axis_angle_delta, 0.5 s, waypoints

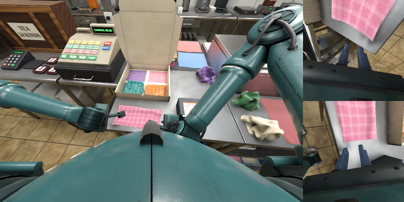R 306 -57 43, 50 17 -85, 87 -5 50, 27. L 358 231 41, 50 23 -84, -87 7 -49, 22. Base. Head 0 52. Camera 105 0 496, 62 0 -79, 0 -100 0

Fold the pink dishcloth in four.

right position: 1.7 0.7 1.1; rotation: -0.32 0.17 0.93 29.0; gripper: 3.5
left position: 3.3 0.0 5.9; rotation: -0.93 0.27 -0.25 32.7
base: 0.0 0.0 0.0
head: -0.2 -0.1
